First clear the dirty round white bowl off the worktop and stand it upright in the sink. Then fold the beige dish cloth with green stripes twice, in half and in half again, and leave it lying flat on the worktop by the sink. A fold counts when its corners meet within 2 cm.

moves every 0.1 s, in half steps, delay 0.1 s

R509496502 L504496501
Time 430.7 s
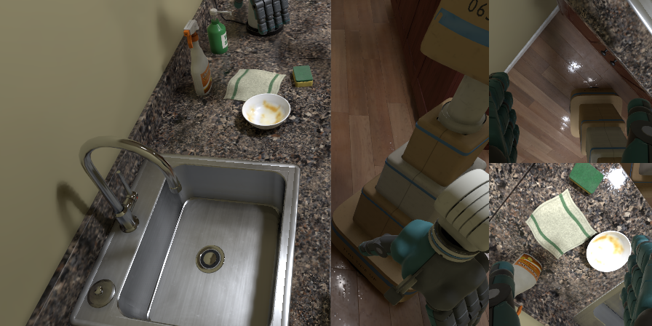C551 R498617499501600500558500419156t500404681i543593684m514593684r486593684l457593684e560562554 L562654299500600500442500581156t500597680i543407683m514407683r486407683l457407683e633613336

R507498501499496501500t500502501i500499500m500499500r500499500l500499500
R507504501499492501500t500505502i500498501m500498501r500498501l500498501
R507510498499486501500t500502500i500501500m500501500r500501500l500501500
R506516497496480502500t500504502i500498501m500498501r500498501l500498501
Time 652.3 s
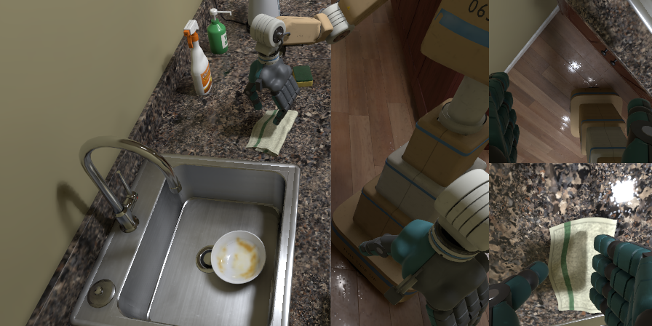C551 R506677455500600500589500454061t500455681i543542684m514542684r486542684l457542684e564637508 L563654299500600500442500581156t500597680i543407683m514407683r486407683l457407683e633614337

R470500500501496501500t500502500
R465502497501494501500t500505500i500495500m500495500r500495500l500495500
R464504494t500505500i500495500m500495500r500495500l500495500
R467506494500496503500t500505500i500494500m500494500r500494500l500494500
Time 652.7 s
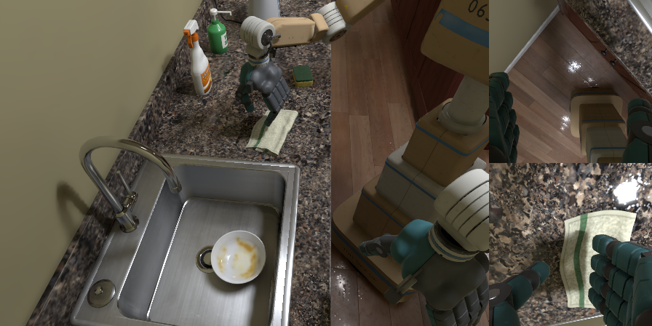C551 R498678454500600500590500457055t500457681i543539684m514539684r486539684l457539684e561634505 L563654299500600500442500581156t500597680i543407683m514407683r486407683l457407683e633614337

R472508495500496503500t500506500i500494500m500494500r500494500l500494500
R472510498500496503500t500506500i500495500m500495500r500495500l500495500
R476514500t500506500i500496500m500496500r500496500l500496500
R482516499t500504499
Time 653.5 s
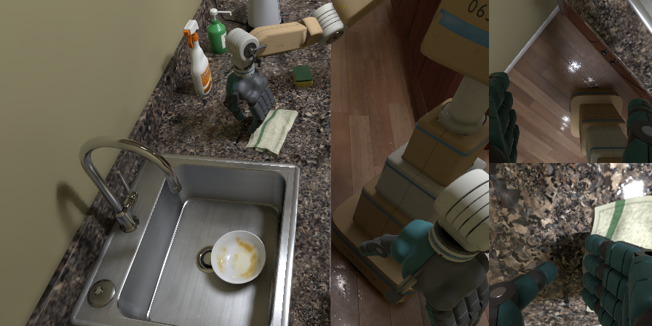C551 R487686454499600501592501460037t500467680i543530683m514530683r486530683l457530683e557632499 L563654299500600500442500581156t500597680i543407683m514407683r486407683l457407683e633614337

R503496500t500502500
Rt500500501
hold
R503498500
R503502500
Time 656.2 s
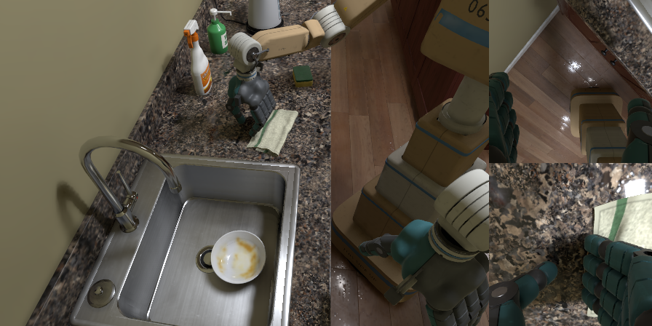C551 R489688453498600500591502459036t500468681i543529683m514529683r486529683l457529683e558634499 L563654299500600500442500581156t500597680i543407683m514407683r486407683l457407683e633614337

R510500498
R510502498500502500500
R510500498500502500500
R510500498500502500500
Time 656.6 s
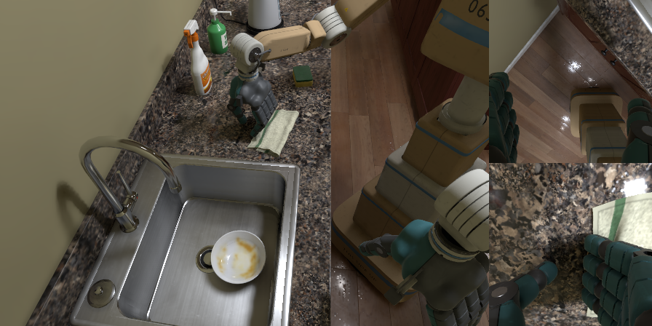C551 R490688452498600501591502458035t500468681i543529683m514529683r486529683l457529683e559634499 L563654299500600500442500581156t500597680i543407683m514407683r486407683l457407683e633614337

R510500498500502500500i500502500m500502500
R511500500r500502501l500502501
R511500500501502501500
R511500500m500502501
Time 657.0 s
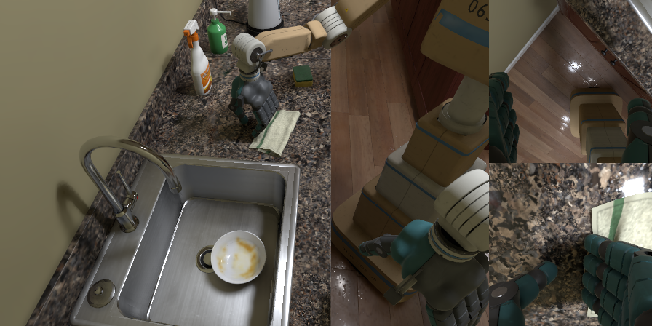C551 R491688452498600501590502456036t500468681i543529683m514529683r486529683l457529683e560635499 L563654299500600500442500581156t500597680i543407683m514407683r486407683l457407683e633614337

R511500500500502500500
R510502501
R510502501500502500500i500501500
R511500500
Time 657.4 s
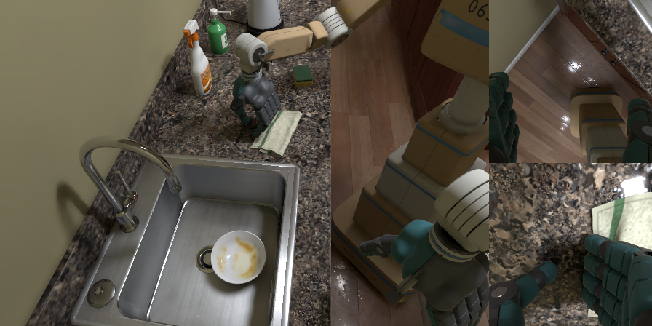C551 R492688452498600500590502456036t500468681i543530684m514530684r486530684l457530684e561636499 L563654299500600500442500581156t500597680i543407683m514407683r486407683l457407683e633614337

R511500500501502501500
R510502498501502501500m500501500r500501500l500501500
R508500500500502500500
hold
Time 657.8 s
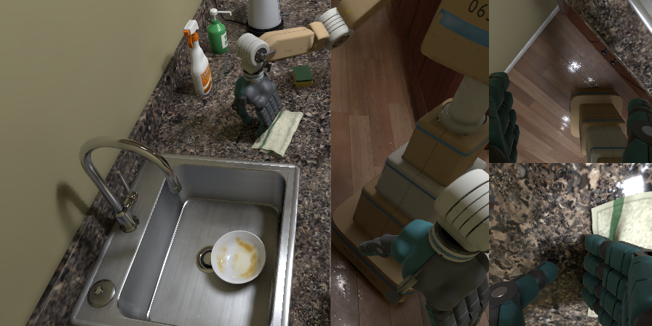C551 R494688451498600501589502454036t500468681i543530683m514530683r486530683l457530683e562636499 L563654299500600500442500581156t500597680i543407683m514407683r486407683l457407683e633614337

hold
hold
R503494500
R504488498t500499499
R507478498i500501500m500502500r500502500l500502500
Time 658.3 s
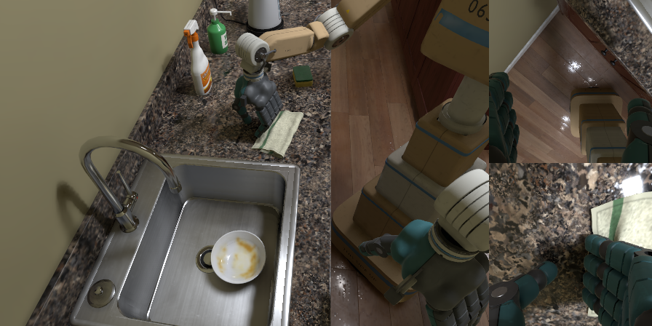C551 R494688452498600501589502454037t500468681i543530683m514530683r486530683l457530683e561636499 L563654299500600500442500581156t500597680i543407683m514407683r486407683l457407683e633614337

R510470498t500498500i500502500m500502500r500502500l500502500
R514470499500500497500t500498500
R520476496498500496500t500497500i500502500m500502500r500502500l500502500
R525480496498498493500t500497500i500502500m500502500r500502500l500502500
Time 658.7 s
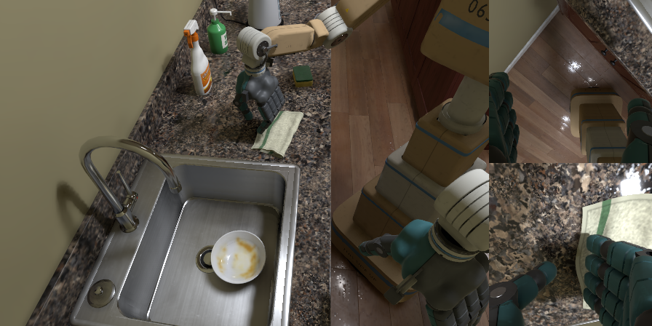C551 R496682451500600500589500454040t500466680i543532684m514532684r486532684l457532684e561635501 L563654299500600500442500581156t500597680i543407683m514407683r486407683l457407683e633614337

R532484494497498492500t500497500i500502500m500502500r500502500l500502500
R538488494497500492500t500496500i500503500m500503500r500503500l500503500
R542490495497500492500t500497500i500502500m500502500r500502500l500502500
R544494497497500494500t500495500i500504500m500504500r500504500l500504500
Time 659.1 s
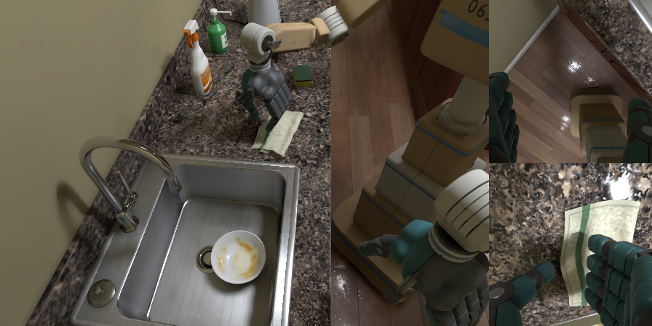C551 R502680450505600498589495455046t500463680i543534684m514534684r486534684l457534684e562636502 L563654299500600500442500581156t500597680i543407683m514407683r486407683l457407683e633614337

R539498496498498496500t500497500i500502500m500502500r500502500l500502500
R532502497t500496500i500504500m500504500r500504500l500504500
R527506498499500499500i500502500m500502500r500502500l500502500
R520506499t500496500i500503500m500503500r500503500l500503500
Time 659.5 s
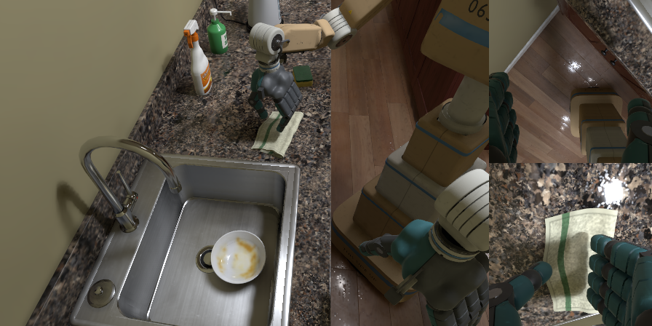C551 R510681449507600497589493456052t500460680i543538684m514538684r486538684l457538684e565638503 L563654299500600500442500581156t500597680i543407683m514407683r486407683l457407683e633614337

R515504498t500497500
R511500500
hold
hold
